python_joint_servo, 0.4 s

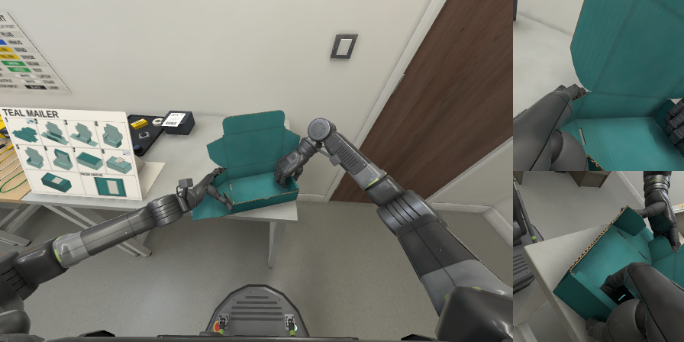R joints 59 26 -49 76 87 -94 -72, 486 -116 873, 2 -6 -100, -37 93 -6, 12, tips 15 34 124, 20 61 124, 3 60 124, -12 57 120, -27 63 109. L joints 35 56 -61 119 12 -26 118, 451 92 891, 16 -85 -50, -98 -19 1, 96, tips 13 34 108, 21 -127 110, 4 -126 111, -13 -122 111, -29 -118 91. Torso joints 294. Base. Camera 92 1 1383, 67 1 -75, 1 -100 0
right.servo_j([1.023, 0.448, -0.856, 1.319, 1.513, -1.647, -1.262])
right.gripper.move(0.012)
right.move_thumb(0.015, 0.034, 0.124)
right.move_index(0.020, 0.061, 0.124)
right.move_middle(0.003, 0.060, 0.124)
right.move_ring(-0.012, 0.057, 0.120)
right.move_little(-0.027, 0.063, 0.109)
left.servo_j([0.606, 0.984, -1.070, 2.083, 0.214, -0.453, 2.056])
left.gripper.move(0.096)
left.move_thumb(0.013, 0.034, 0.108)
left.move_index(0.021, -0.127, 0.110)
left.move_middle(0.004, -0.126, 0.111)
left.move_ring(-0.013, -0.122, 0.111)
left.move_little(-0.029, -0.118, 0.091)
torso.move(0.294)
base.move(0.000, 0.000, 0.000)

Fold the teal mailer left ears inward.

right.servo_j([1.024, 0.447, -0.855, 1.317, 1.518, -1.648, -1.267])
right.gripper.move(0.000)
right.move_thumb(0.018, 0.063, 0.111)
right.move_index(0.020, 0.050, 0.120)
right.move_middle(0.004, 0.054, 0.121)
right.move_ring(-0.012, 0.058, 0.122)
right.move_little(-0.027, 0.061, 0.109)
left.servo_j([0.596, 0.972, -1.061, 2.085, 0.196, -0.469, 2.063])
left.move_thumb(0.015, 0.029, 0.111)
left.move_index(0.021, -0.125, 0.111)
left.move_ring(-0.013, -0.123, 0.111)
left.move_little(-0.028, -0.118, 0.091)
